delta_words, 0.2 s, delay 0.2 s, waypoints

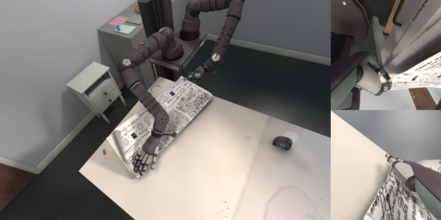R -186 889 288, -14 94 -30, -49 -33 -80, 30, tips 62 118 83, 27 160 110, 5 167 120, -19 161 112, -41 136 96. L 31 817 813, -91 -12 -39, 18 -98 -12, 0, tips 12 -34 140, 16 -42 141, 7 -38 65, -9 -36 58, -23 -35 52. Camera 1754, -11 81 57, 99 13 0

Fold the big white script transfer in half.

R left 8 down 4 near 11 tipaway 1 ccw 1 tipright 1 open 2t500500500i500499500m501504496r500503496l500500500 L right 1 away 2 tipaway 0t504488496i501509495m500500500r500500500l500500501
